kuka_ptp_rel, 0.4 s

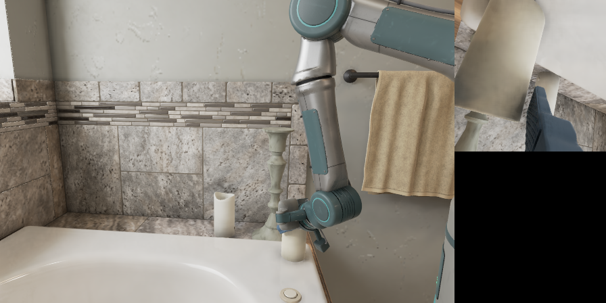R joints -21 62 132 36 -66 10, 530 46 98, 77 -28 -57, 34 94 0, 90. Torso joints 80. Camera 29 647 461, 77 -61 -19, -62 -78 1

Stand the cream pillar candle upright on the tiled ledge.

PTP_REL {A1 0.89, A2 0.68, A3 -1.00, A4 -0.71, A5 0.14, A6 -0.39}
